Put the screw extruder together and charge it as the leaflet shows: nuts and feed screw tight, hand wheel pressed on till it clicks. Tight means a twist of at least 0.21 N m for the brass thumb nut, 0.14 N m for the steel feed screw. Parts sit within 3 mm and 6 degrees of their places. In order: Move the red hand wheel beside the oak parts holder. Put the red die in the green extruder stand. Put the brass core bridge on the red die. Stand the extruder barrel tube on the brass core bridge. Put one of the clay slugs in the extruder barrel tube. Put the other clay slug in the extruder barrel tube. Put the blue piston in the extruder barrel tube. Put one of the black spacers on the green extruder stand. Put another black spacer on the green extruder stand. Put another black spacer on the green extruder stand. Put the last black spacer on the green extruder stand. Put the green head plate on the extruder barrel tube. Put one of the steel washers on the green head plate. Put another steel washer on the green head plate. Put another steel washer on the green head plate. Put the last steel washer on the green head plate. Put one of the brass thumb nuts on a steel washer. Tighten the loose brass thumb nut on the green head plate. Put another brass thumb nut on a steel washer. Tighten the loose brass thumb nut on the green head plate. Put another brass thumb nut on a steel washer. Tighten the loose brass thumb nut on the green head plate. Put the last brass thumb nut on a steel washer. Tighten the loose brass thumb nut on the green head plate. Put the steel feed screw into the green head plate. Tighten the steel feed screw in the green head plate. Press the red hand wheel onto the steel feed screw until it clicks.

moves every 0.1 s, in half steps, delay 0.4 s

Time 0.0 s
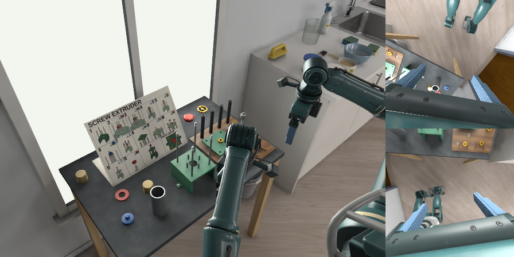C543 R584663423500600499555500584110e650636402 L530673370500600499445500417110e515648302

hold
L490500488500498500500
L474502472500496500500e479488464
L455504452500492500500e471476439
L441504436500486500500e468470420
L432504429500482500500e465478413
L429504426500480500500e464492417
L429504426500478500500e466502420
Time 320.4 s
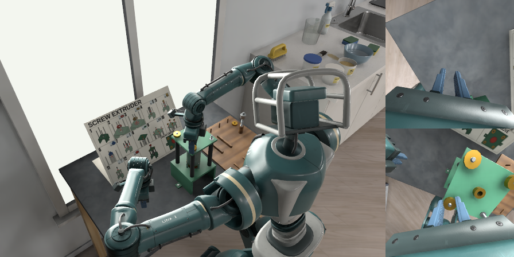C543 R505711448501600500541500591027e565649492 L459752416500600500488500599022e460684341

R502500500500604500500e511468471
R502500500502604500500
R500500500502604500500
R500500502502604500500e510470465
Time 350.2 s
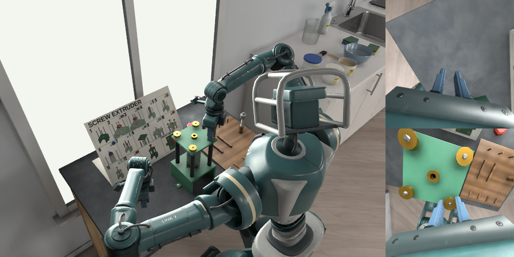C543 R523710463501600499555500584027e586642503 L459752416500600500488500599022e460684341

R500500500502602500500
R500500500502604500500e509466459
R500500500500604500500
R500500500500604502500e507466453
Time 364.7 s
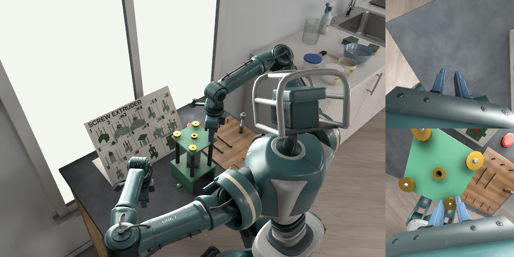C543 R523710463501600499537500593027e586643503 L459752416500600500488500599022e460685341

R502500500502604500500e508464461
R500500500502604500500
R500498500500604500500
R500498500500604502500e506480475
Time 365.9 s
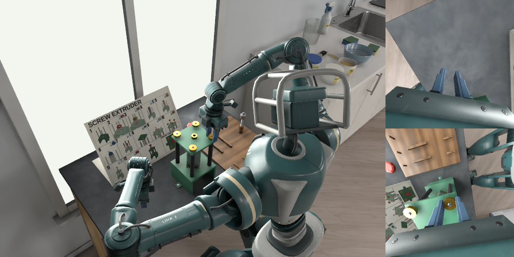C543 R524711463501600500560499420027e589626485 L459752416500600500488500599022e460685341

R500500500500500500500
hold
R500500498500476500500
R502500500500434500500e498516526
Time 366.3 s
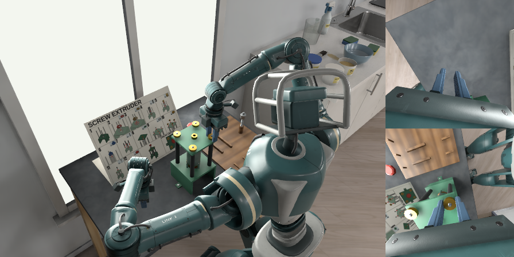C543 R523711463500600500559499419031e589626485 L459752416500600500488500599022e460685341

R502500500500406498500
R500502500500398498500
R498502500500396500500e493532541
R498500500500396500500
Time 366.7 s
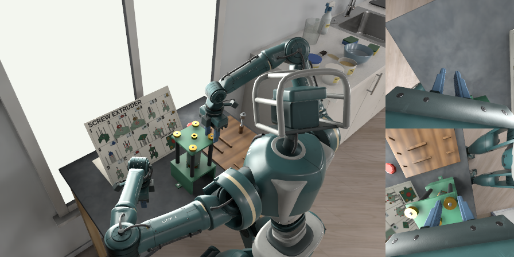C543 R523710463500600500564500423038e589627486 L459752416500600500488500599022e460685341

R500500500500396500500
R500500500500398500500e493534531
R500500500500396500500
R500500498500396498500e490532525
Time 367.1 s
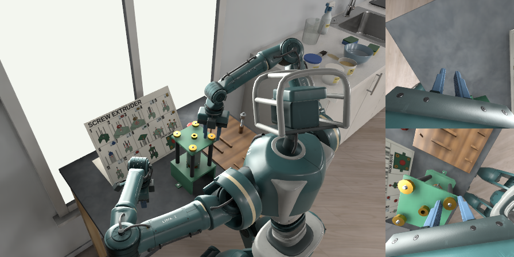C543 R524711463501600500599499487038e588633495 L459752416500600500488500599022e460685341

R500502500500398498500
R500500500500396500500e491532521
R500500500500396500500
R500500500500396500500e491530517
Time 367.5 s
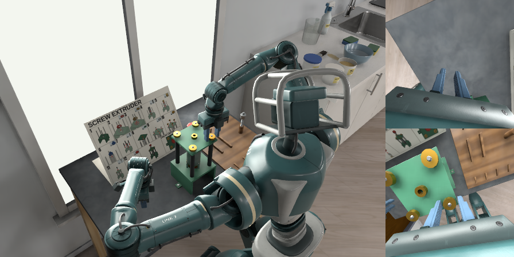C543 R524710463500600500573500569038e585643503 L459752416500600500488500599022e460685341

R500502500500396500500
R500502500500396500500
R500500500500396500500e490528511
R500500500502398500500
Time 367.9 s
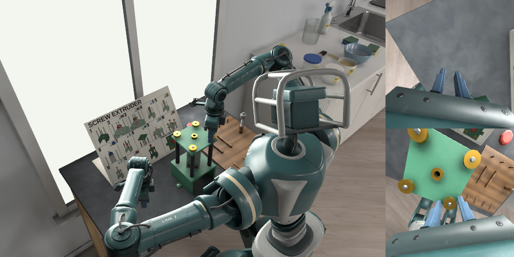C543 R524710463500600500503500600038e584650508 L459752416500600500488500599022e460685341

R500500500502396500500
R500500500500396498500e489526508
R500500500500396498500
R500500498500396500500
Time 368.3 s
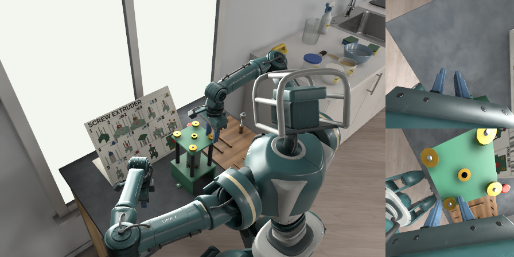C543 R524710463500600499431501573038e582656511 L459752416500600500488500599022e460685341

R500502498500396500500e491526505
R500502500500396500500
R500500500500420500500
R500500500500462500500
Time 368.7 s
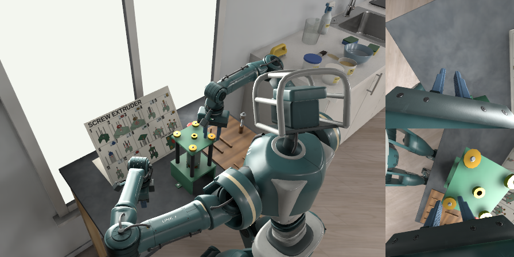C543 R524710463501600500400501503038e579663513 L459752416500600500488500599022e460684341

hold
hold
R500500500500500500462
hold
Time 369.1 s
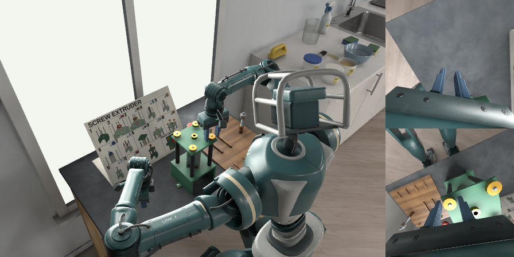C543 R524711463501600500418500442038e578667513 L459752416500600500488500599022e460685341

hold
hold
hold
hold
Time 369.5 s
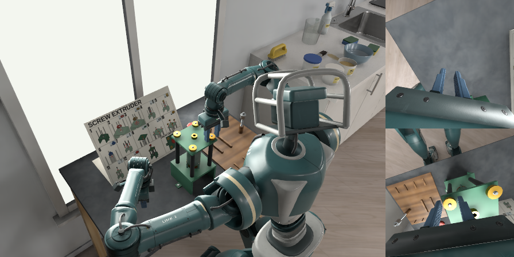C543 R524711463501600500419500441036e578667513 L459752416500600500488500599022e460685341

R500500500500524500500
R500500500500566500500e509478497
R500500500500594500500
R500500500500602500500
R500500500500602500500e509472493
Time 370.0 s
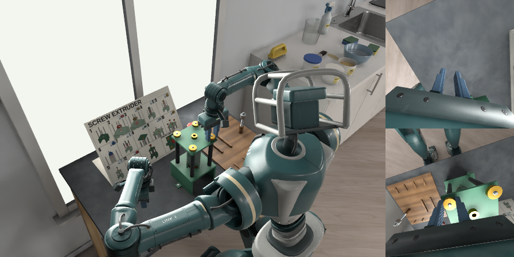C543 R524711463501600500418500442027e578667513 L459752416500600500488500599022e460685341

R500500500500604500500
R500500500500604500500
R500500500500602500500e510470489
R500500500500602500500
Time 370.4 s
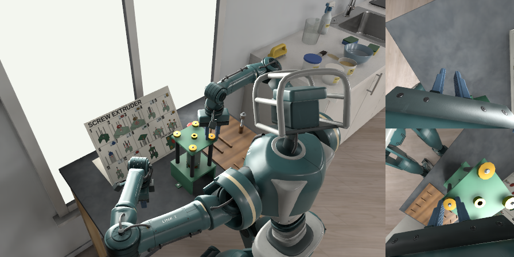C543 R524711463501600500400501508027e580661512 L459752416500600500488500599022e460685341

R500500500500604500500
R500500500500604500500e510468485
R500500500500602500500
R500500500500602500500
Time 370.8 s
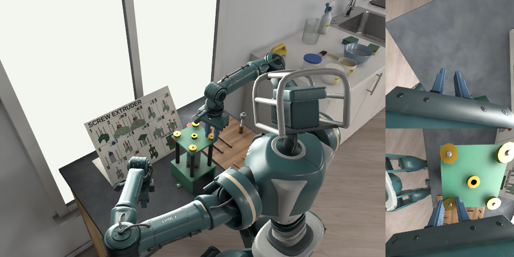C543 R524711463501600499427501569027e581656511 L459752416500600500488500599022e460685341

R500500500502604500500e511466481
R500500500502604500500
R500500500500602500500e512464476
R500498500500580500500
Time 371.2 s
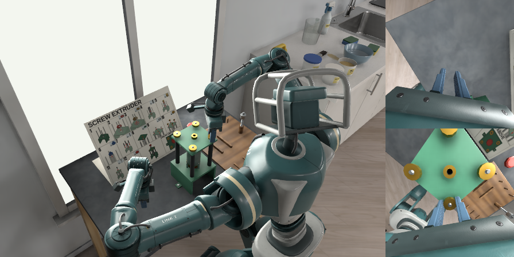C543 R523711463501600499506501600027e584648507 L459752416500600500488500599022e460685341

R500498500500540500500
hold
hold
hold
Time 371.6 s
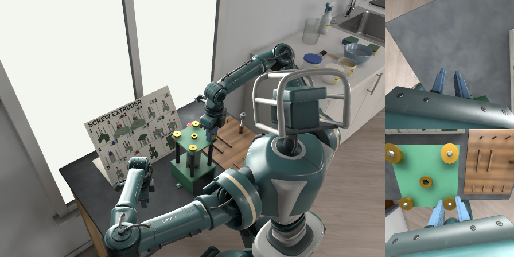C543 R523711463501600499573500568027e586641502 L459752416500600500488500599022e460685341

hold
hold
R500496500
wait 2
R500496500500528500500
R500496500500550500500
R500496500502540500500
hold
